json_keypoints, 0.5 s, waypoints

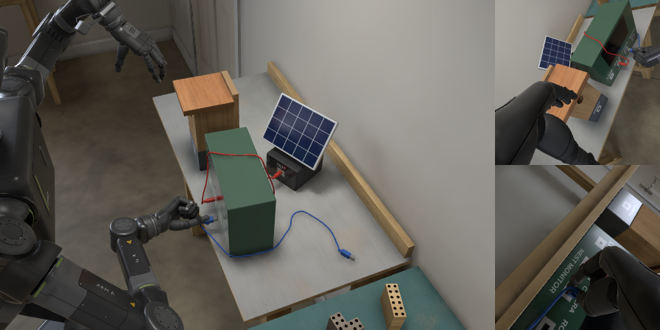R 424 -19 44, 94 -31 -13, 29 94 -17, 0, tips 5 45 121, 23 48 124, 7 46 63, -10 43 56, -22 42 51. L 329 294 330, -6 8 -99, -86 51 9, 96, tips 15 12 123, 21 -106 124, 4 -106 125, -13 -107 122, -28 -104 102. Base. Camera 308 -812 1049, 20 68 -71, 96 -28 0
{"right": {"points": [311.0, 18.6, 59.4, 421.0, -28.5, 45.7, 426.9, -9.7, 42.3], "thumb": [4.6, 45.1, 120.5], "index": [22.9, 48.2, 124.3], "middle": [6.6, 45.6, 63.1], "ring": [-9.9, 42.6, 55.9], "little": [-21.7, 41.8, 50.7]}, "left": {"points": [336.8, 284.7, 449.1, 279.8, 323.8, 335.1, 379.1, 264.9, 324.2], "thumb": [15.0, 12.0, 123.1], "index": [21.1, -105.7, 124.2], "middle": [4.0, -106.3, 125.3], "ring": [-12.6, -106.9, 121.5], "little": [-28.2, -104.4, 102.2]}, "base": [0.0, 0.0, 0.000]}

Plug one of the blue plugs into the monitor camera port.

{"right": {"points": [318.5, 22.0, 61.3, 427.9, -26.2, 46.7, 434.0, -7.1, 43.6], "thumb": [16.9, 54.9, 116.8], "index": [19.4, 35.5, 118.0], "middle": [6.6, 44.7, 63.5], "ring": [-10.4, 42.2, 56.5], "little": [-21.3, 41.8, 50.6]}, "left": {"points": [336.8, 284.6, 449.1, 279.7, 323.7, 335.2, 379.1, 264.8, 324.3]}, "base": [0.0, 0.1, 0.000]}
